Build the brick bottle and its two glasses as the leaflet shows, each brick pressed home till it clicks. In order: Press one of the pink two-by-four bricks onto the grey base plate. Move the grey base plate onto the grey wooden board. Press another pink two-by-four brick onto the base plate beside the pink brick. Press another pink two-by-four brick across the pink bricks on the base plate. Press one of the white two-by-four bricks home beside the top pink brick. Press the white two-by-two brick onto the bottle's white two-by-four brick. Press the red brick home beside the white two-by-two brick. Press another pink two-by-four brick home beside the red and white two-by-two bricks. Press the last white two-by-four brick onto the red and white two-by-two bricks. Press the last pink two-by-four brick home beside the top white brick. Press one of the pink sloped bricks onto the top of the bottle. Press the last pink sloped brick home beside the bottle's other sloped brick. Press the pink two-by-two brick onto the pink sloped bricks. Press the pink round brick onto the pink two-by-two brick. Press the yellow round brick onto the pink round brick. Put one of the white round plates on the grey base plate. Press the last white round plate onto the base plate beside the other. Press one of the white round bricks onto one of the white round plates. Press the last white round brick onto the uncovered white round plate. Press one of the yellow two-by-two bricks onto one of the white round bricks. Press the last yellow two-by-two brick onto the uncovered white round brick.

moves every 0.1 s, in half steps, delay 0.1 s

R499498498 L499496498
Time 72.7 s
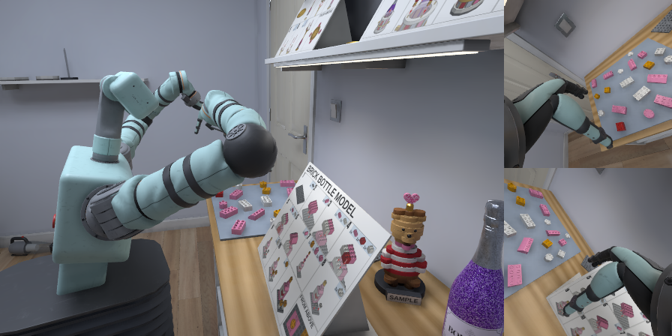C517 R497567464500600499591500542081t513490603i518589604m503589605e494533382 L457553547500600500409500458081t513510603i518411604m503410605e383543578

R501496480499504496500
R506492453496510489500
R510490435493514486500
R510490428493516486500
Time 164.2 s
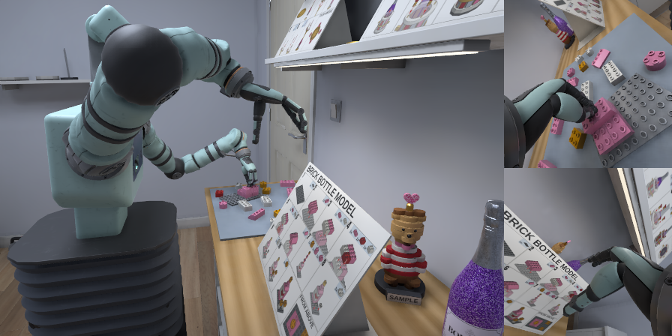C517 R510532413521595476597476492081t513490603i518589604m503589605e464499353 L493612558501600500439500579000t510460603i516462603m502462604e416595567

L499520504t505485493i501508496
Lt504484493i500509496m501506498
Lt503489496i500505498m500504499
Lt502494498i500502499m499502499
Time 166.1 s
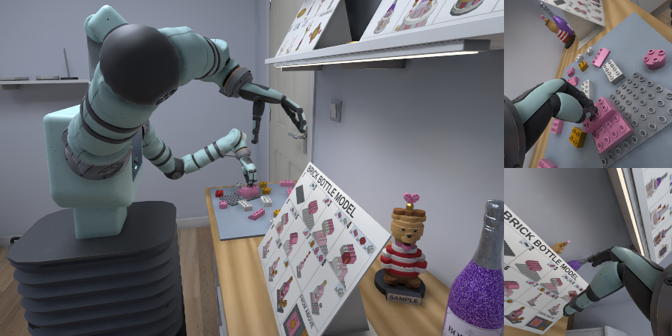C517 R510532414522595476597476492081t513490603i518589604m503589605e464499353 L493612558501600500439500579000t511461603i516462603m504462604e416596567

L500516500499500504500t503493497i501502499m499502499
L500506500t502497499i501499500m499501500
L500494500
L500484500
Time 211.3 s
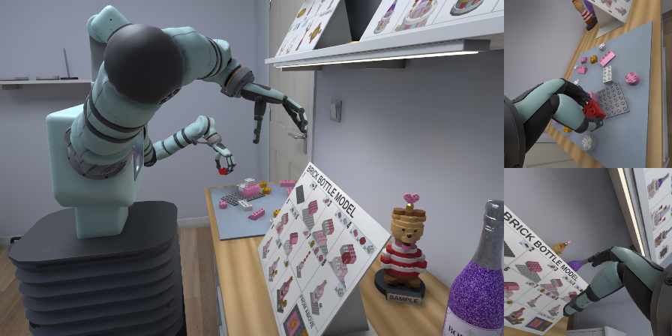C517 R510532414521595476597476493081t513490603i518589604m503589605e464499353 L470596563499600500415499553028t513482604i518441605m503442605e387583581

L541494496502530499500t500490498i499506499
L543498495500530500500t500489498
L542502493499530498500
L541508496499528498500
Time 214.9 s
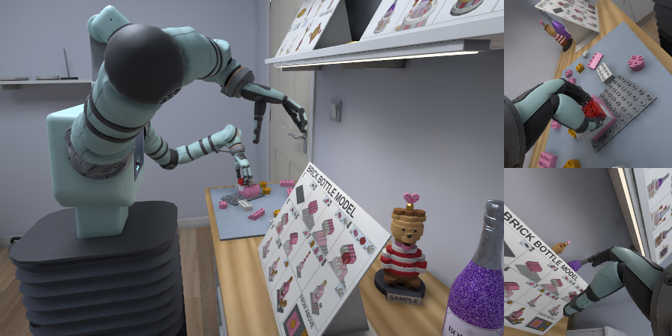C517 R510532414521595476597476492081t513490603i518589604m503589605e464499353 L487608563499600500441499581027t513481604i518441605m503442606e407588578

hold
Lt500494499
Lt500491498i500504499
Lt500489498i500505499m500504499
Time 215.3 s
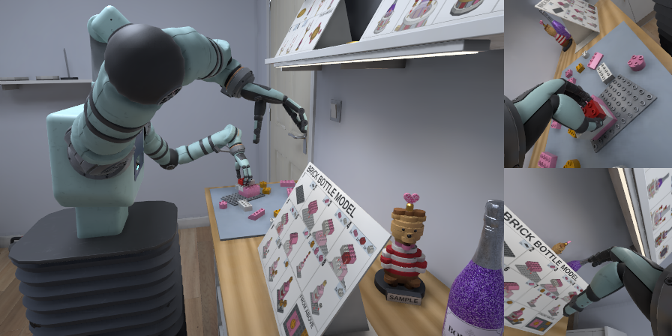C517 R510532414521595476597476492081t513490603i518589604m503589605e464499353 L487608563499600500441499581028t513482604i518441605m503442606e407588578

Li500506499
L497498499499500498500t501489498
L497500499497500499500t501490498
L497500499t501491498i499505499
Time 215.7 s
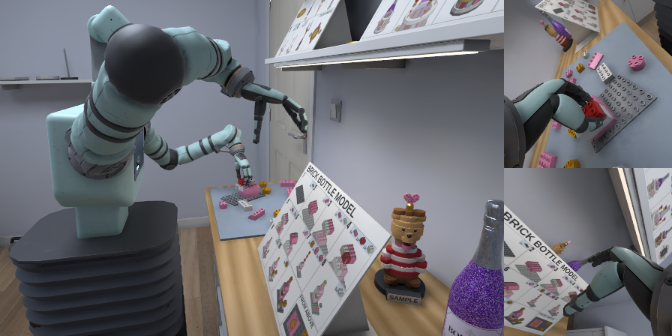C517 R510532414521595476597476492081t513490603i518589604m503589605e464499353 L487609563500600499441500581027t513481604i518441605m503441606e407588577

L497500499t500492499
L497500499i500504499
L497500499t500493499m500503499
L498500501
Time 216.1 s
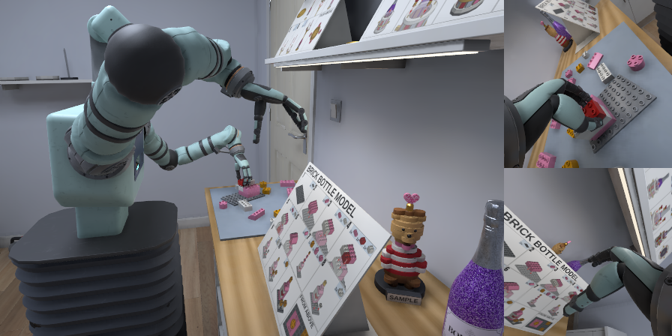C517 R510532414521595476597476492081t513490603i518589604m503589605e464499353 L486609563500600499441500581028t513482605i518441605m503442606e407588577

L498500501t500494499i500503500
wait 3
Lt500495499i500502499m500502499
Lt500496499
Lm500502500
Lt500493499i499504500m500503500
Lt501489498i499506499m500505499
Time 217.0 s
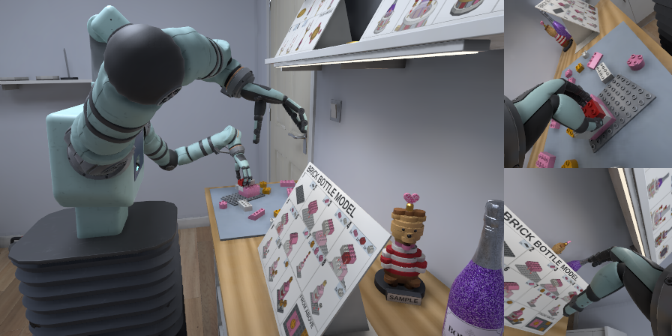C517 R510532414521595476597476492081t513490603i518589604m503589605e464499353 L486610563500600499441500581028t513482604i518441605m503441605e407588577

L499496498t501485496i499509498m500506498
L501494497t501487497i500508498
Lt500489498i500506499m500505499
L500498500t500491498m500504499
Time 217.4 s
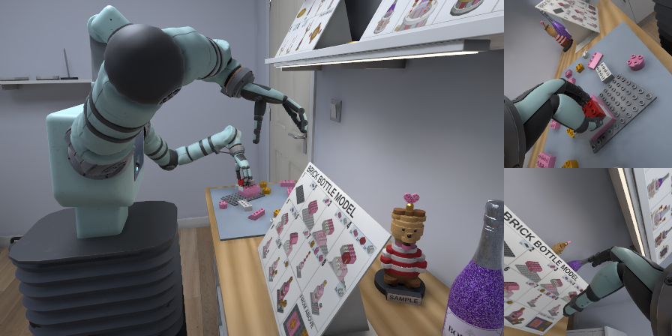C517 R511532414521595476597476493081t513490603i518589604m503589605e464499353 L487609563500600499441500581027t513481604i518441605m503442605e407588577

L500500500t500492499i500505499
L499500498t500493499i500504499m501503499
Lt500494499i500503499
L499500498t500495499i500502499m500502499
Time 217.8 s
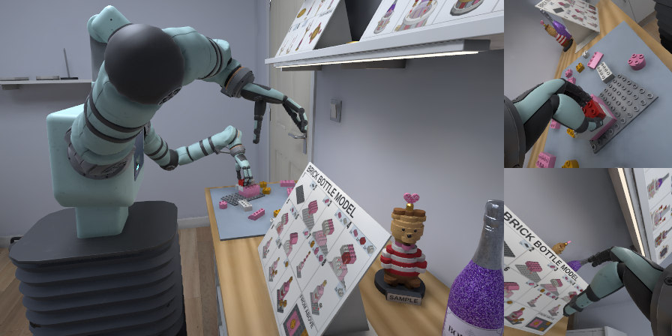C517 R510532414521595476597476492081t513490603i518589604m503589605e464499353 L487610563500600499441500581028t513482604i518441605m503442606e407588577

Li500502500
L497500499t500493499i500503500
Lt500489498i500505499m500504499
Lt500487498i500507499
Lt500489498i500506499
Lt500490498i500505499
Lt500492498i500504499m500503499
Lt500494499i500503500
Li500502499m500502499
Lt500496500m500502500
L497498499t500498500i500501500m500501500
L497494499t500501500i500500501m500499500
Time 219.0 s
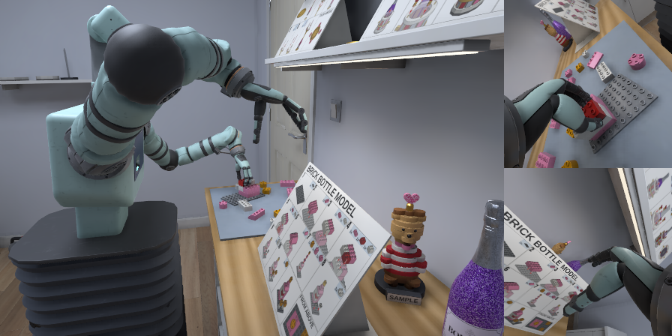C517 R510532414521595476597476492081t513490603i518589604m503589605e464499353 L487610563500600499441500581029t513482605i518441605m503442605e407588577

L498486501i500499500
L498480501t500502500i500498500m500498500
L497478499t500502500i500497500m500497500
L497478499t500505500i500494500m500493500
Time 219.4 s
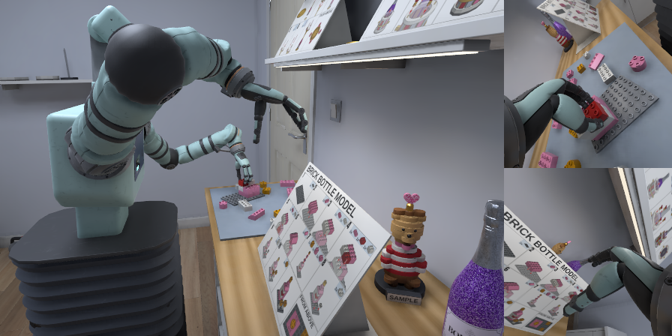C517 R510532414521595476597476492081t513490603i518589604m503589605e464499353 L487607563500600499441500581033t513484605i518439606m503439605e407587578

L497480499501498502500t500504500
L500484500e507496502
L500490500502500499500
Lm501500500
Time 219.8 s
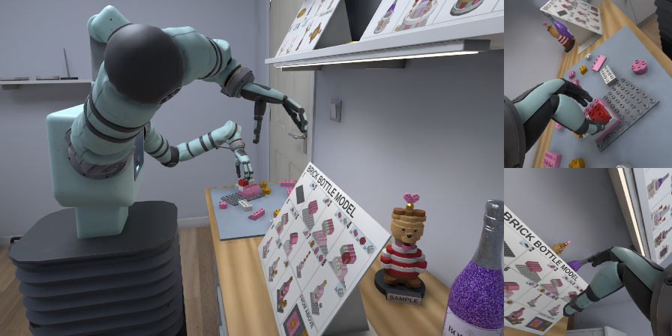C517 R510532414521595476597476492081t513490603i518589604m503589605e464499353 L487604563499600500440500580042t513488605i518434606m503433605e408585579

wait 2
Lt500496500i500503500m500503500
Lt500495500i500505500m500505500
Lt500495500i500506500m500505500
Lt500495500i500506500m500505500
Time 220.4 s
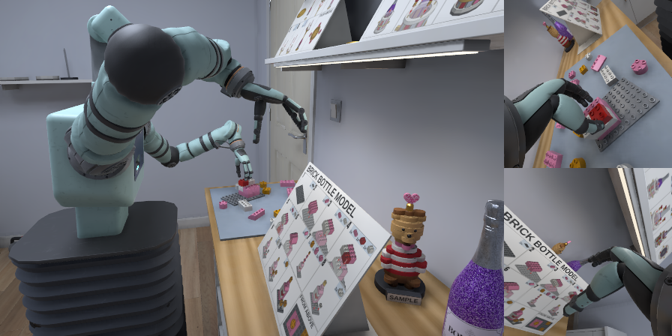C517 R510532414521595476597476492081t513490603i518589604m503589605e464499353 L487604563499600500441499580035t513485605i518437606m504437605e408585579

Lt500495500i500506500m500505500
Lt500496500i500506500m500505500
Lt500495500i500506500m500505500
Lt500495500i500506500m500506500
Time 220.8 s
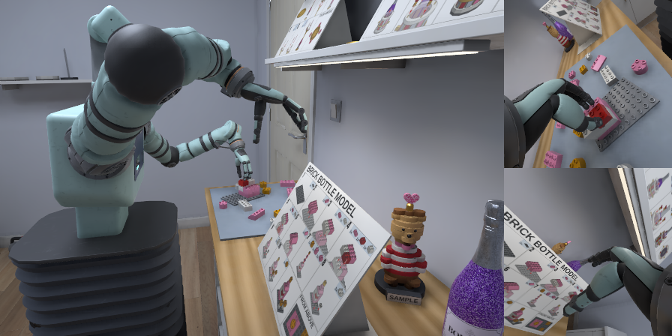C517 R510532414521595476597476492081t513490603i518589604m503589605e464499353 L487604563499600500441499580025t513480605i518444606m504442605e408585579

Lt500495500i500506500m500506500
Lt500495500i500506500m500506500
Lt500495500i500507500m500506500
Lt500495500i500507500m500506500
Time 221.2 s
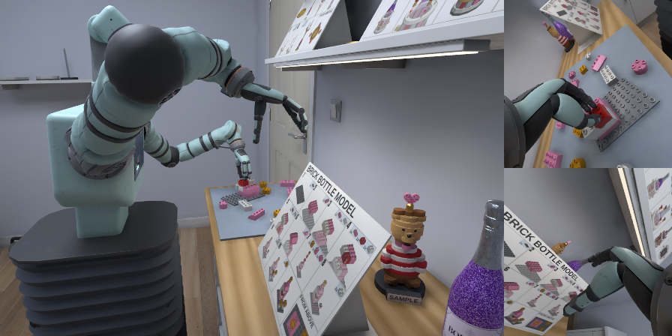C517 R510532414521595476597476492081t513490603i518589604m503589605e464499353 L487604563499600500441499580010t513474605i518452606m504450606e408585579

Lt500494499i500506499m500506499
Lt500494499m500505499
Lt500495500
Lm500502500
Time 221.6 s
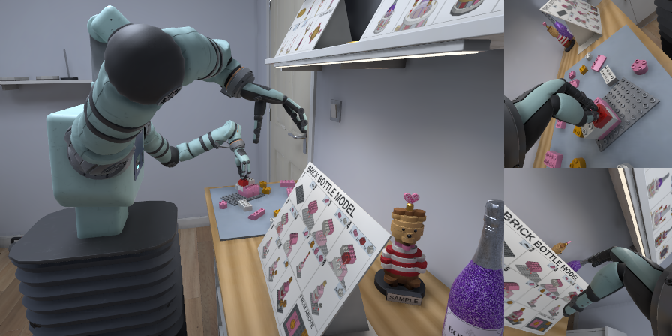C517 R510532414521595476597476492081t513490603i518589604m503589605e464499353 L487604563499600500441499580000t513468604i518458605m504457605e408585579

Lt500496500
Lt501490497i499507498m500503499
Lt503477489i498516493m500508496
L497500499t505466478i496525486m501512493
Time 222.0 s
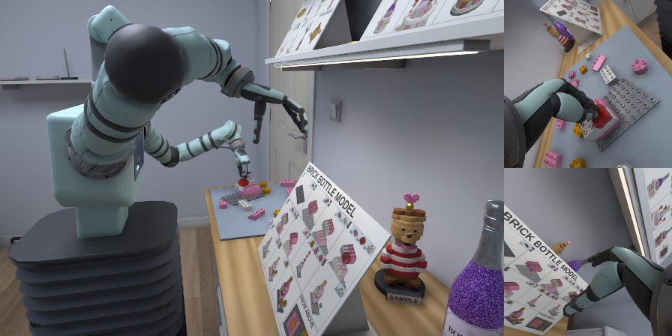C517 R510532414521595476597476492081t513490603i518589604m503589605e464499353 L487604563499600500441499580000t513464604i518458606m504459605e408585579

L497504499i497524486
L497506499t506472483i498521488m502508495
L497506499t506476486i498517490
L499508498t507472482i498519488m502509494
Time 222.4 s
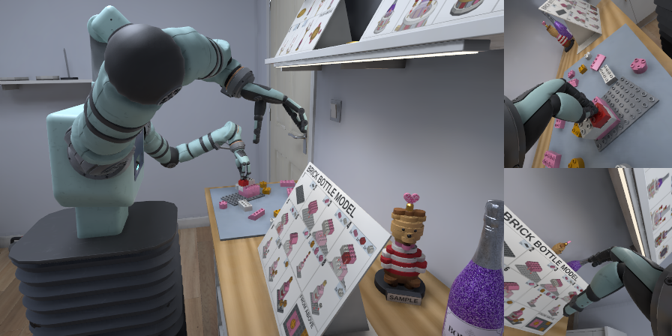C517 R510532414521595476597476492081t513490603i518589604m503589605e464499353 L487606563499600500440499580000t511459602i517462604m502461604e408586579

L499512498t506474484i498518489m502508495
L498516501t507471480i497521486m502509495
L498518501t506475485i497519489m501508496
L498516501t505479488i498515491m501506497
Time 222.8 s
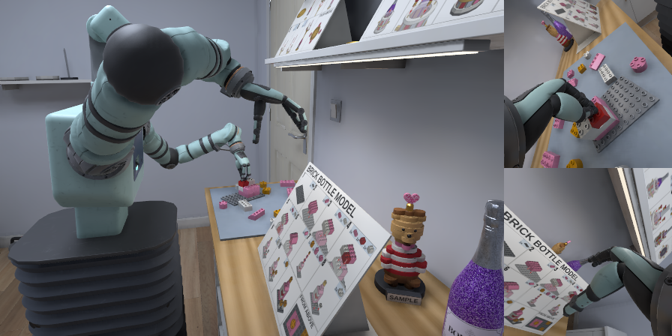C517 R510532414521595476597476492081t513490603i518589604m503589605e464499353 L487607563500600500440500580000t511459602i518462604m503462603e408587578

L498518501t504483492i498512494m500504499
Lt503488495i498509496m500503500
L499518503m501502500
Lt504486494
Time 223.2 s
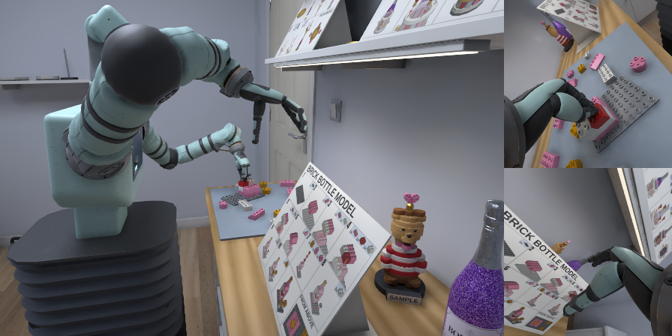C517 R510532413521595476597476492081t513490603i518589604m503589605e464499353 L487607562500600500441500580000t511461603i518464603m503463603e408587578

Lt503487494
Lt502492497i498504498m500500501
Lt501497499i498501499m500498501
hold
L498510501
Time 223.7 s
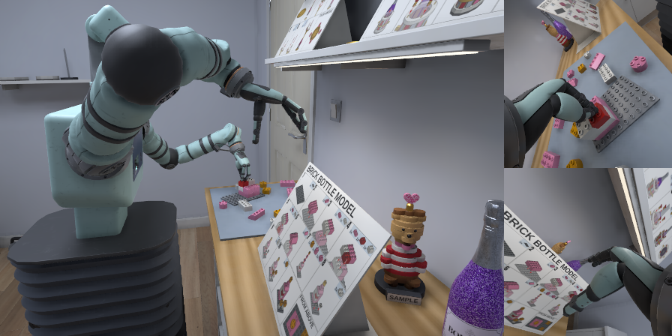C517 R510532414521595476597476492081t513490603i518589604m503589605e464499353 L487607563500600500440500580000t512460603i517463604m504463602e408587578

L498500501
L497490499
L497484499
L497484497t502498500i500501500m500498502
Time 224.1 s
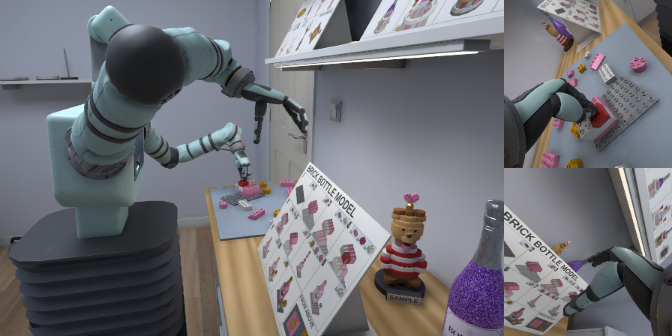C517 R511532414521595476597476493081t513490603i518589604m503589605e464499353 L487606563499600500440499580000t512461603i517461604m504462603e408586579

Lt502497499m500498501
Lt502498499
Lt502499500i499502499
Lt502497499i499504498m500501500
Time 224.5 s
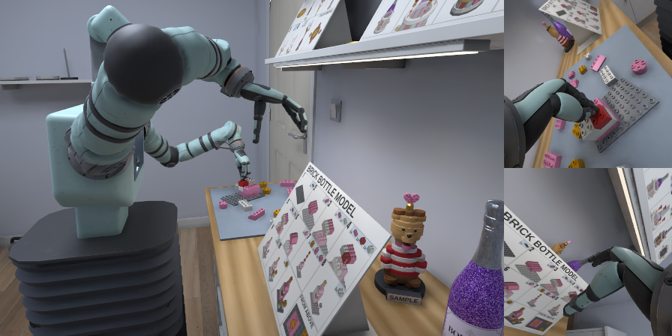C517 R510532414521595476597476492081t513490603i518589604m503589605e464499353 L487605562499600500441499580000t511460603i518460605m503460604e408585579

L500494500t502496499m501500500
L506476504500498500500t502507502i500492502m500490503
L517460511500494500500t501529504i502472504m499470504e524480508
L532466518500484500500t501544502i502460502m500460502
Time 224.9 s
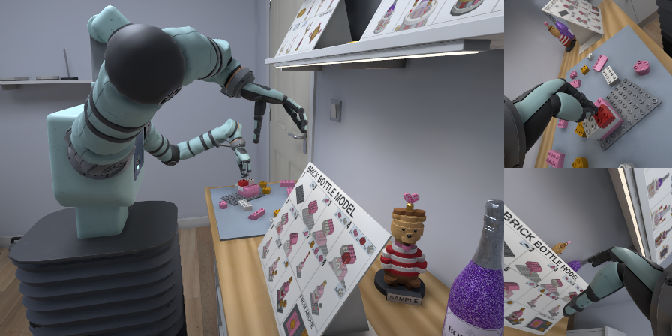C517 R510532414521595476597476492081t513490603i518589604m503589605e464499353 L489601564499600500439499579003t511467605i518454607m503450607e410583581

L547480525500474500500t501539499i500463499
L556488531500468500500t501522497i499475497m501481497
L556492533501466497500m500491498
L556494533501466497500e541500485
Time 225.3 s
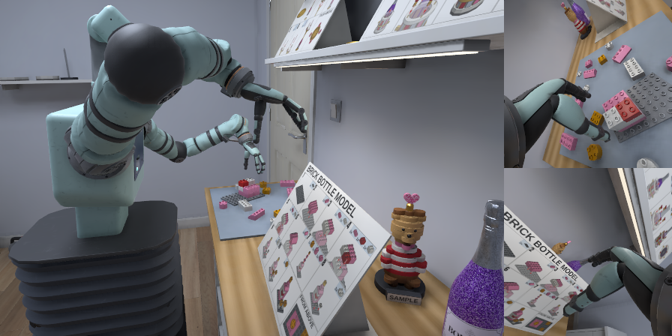C517 R511532414521595476597476493081t513490603i518589604m503589605e464499353 L501598571499600499423499564075t513505605i518418606m504417606e418580580

L556496533501468497500
L556498533502468499500t500501500
L556498533502466499500
L556498533501466497500
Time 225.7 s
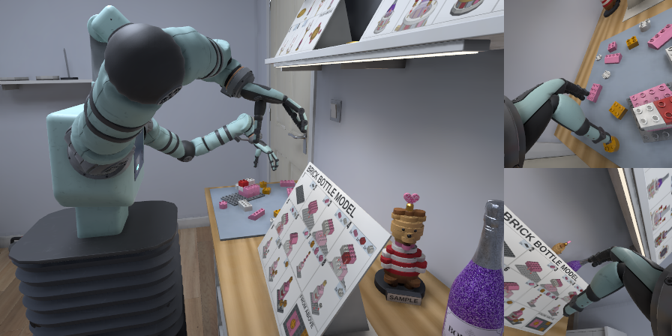C517 R510532414521595476597476493081t513490603i518589604m503589605e464499353 L514598578499600499410499543078t513506604i518415606m503415605e427578577

L556500533501466497500
L556500533502466499500
L556502533504468499500
L556508533504468499500
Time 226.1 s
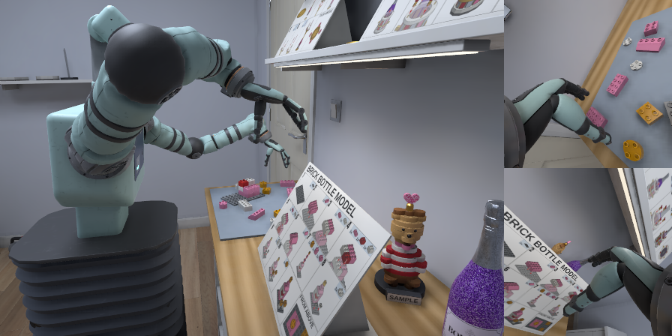C517 R510532414521595476597476492081t513490603i518589604m503589605e464499353 L527599586499600499402499520078t513506604i518415606m503415605e437574574

L553516534503468497500
L542534527501472497500
L528550520502478499500
L514550510504486499500
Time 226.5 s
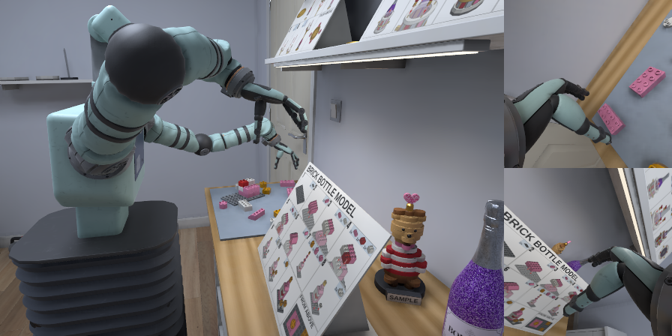C517 R511532414521595476597476492081t513490603i518589604m503589605e464499353 L536606592499600498400499499078t513506604i518415606m503415605e445571569

L503538503
L497522499
hold
hold
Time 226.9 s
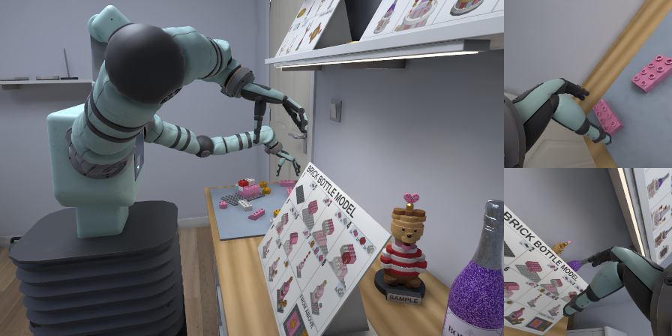C517 R510532414521595476597476492081t513490603i518589604m503589605e464499353 L537612592500600500400500497078t513506604i518415606m503415605e446572568

hold
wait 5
L497510497
L498524494500502500500
L498530494
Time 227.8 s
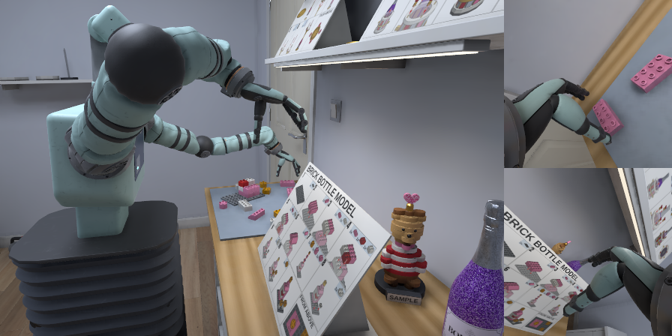C517 R510532414521595476597476492081t513490603i518589604m503589605e464499353 L537614592500600500400500497078t513506604i518415606m503415605e446573567

L498532494500502500500
L497526492
L496516495
L495506498
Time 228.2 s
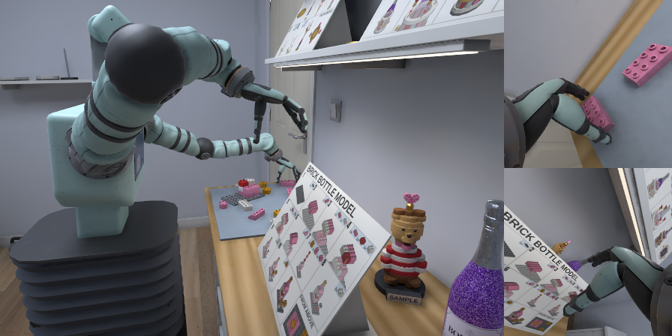C517 R511532414521595476597476492081t513490603i518589604m503589605e464499353 L537621591500600500400500498078t513506604i518415606m503415605e446575566

hold
hold
Lt500496500m500503500
Lt500494500i500506500m500508500
Li500509500m500510500
